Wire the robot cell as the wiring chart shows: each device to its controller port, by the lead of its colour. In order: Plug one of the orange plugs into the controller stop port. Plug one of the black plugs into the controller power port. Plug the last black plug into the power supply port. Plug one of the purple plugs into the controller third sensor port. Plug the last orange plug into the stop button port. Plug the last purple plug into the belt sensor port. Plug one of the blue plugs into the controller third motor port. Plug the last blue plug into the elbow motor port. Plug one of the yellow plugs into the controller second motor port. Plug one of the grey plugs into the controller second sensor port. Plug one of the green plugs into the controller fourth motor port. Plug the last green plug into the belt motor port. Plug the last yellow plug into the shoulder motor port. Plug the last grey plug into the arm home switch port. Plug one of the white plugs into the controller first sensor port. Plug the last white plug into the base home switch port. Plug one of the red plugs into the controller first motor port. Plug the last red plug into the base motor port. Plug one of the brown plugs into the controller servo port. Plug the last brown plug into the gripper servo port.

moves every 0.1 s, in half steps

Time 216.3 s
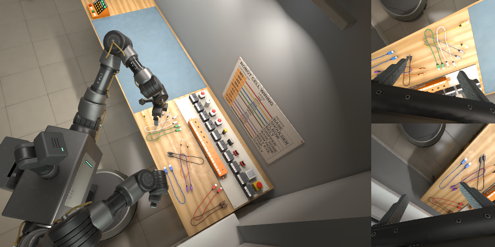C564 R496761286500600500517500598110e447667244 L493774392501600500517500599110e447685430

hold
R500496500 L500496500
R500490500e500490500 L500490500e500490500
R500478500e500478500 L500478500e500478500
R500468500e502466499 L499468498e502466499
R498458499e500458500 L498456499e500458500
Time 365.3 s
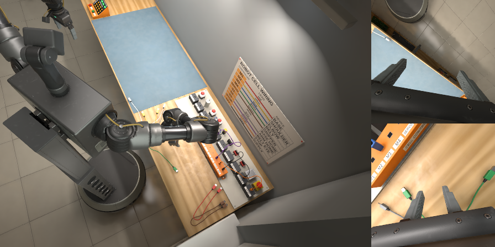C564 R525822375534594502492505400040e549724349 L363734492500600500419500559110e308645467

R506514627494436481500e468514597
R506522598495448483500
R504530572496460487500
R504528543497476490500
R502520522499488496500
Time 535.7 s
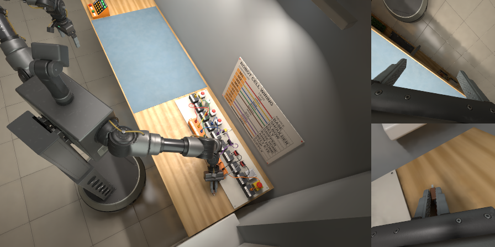C564 R580837300511561421401503488011e549745335 L362749492501600500419501559110e308660467

hold
hold
hold
R499512496493498506513
hold
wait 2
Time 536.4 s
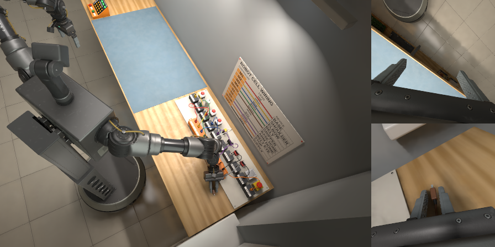C564 R580838300511561421401503488024e549745335 L362749492501600500419501559110e308660467

hold
hold
R498508499
R498500499
R496488501
R497476505
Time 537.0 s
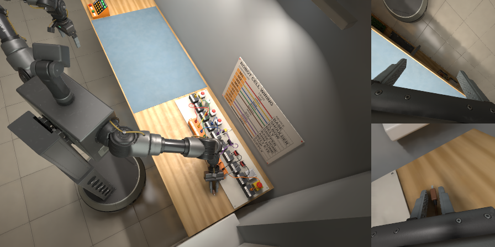C564 R580837300510560421401501488024e550744335 L363748491501600500419500559110e308660467

R497466511
R496458516
R494462516498500501516
R496470516
R499482511
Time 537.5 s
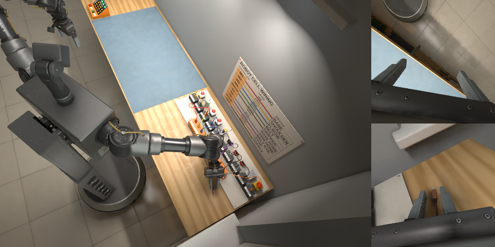C564 R579828303510559420401500488037e551738334 L363748492501600500419500559110e308660467

hold
hold
hold
hold
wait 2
R503508495500500500483
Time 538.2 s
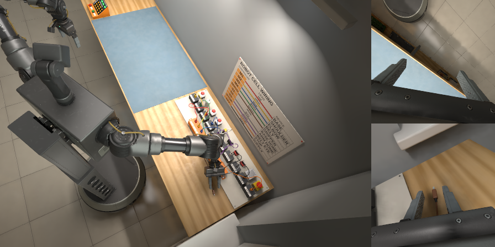C564 R579828304510559420401500488040e551738335 L363748492501600500419500559110e308660467

R503516489
R504526484
R503532482500498500500
R502538485
R502538487
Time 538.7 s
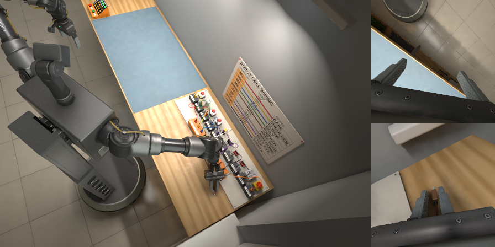C564 R580835300511559420401500487023e550743335 L363748492501600500419500559110e308660467

R502532493
R501524496
R499518498501500502477
hold
hold
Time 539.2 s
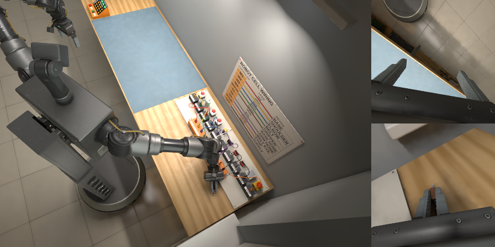C564 R581837300512560421401502487012e549745335 L362749492501600500419501559110e308660467

hold
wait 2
R499506498497500503500
R500502500498500501500
R500496500
R500494500500498500500
